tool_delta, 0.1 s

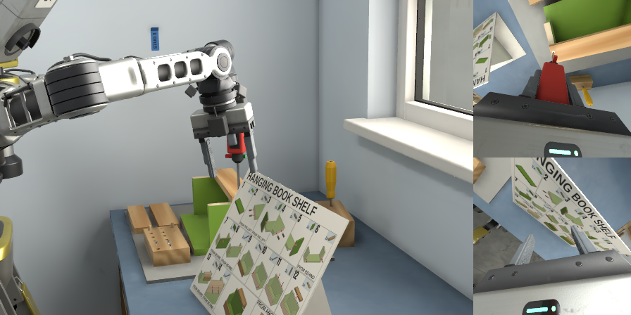R -16 305 1265, 17 98 5, 96 -15 -25, 72. L -12 312 1609, 17 99 -3, 28 -2 96, 42. Base. Camera 613, -1 22 98, 100 3 0

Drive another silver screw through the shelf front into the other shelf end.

R500500500 L496500488502499502490 B500500500
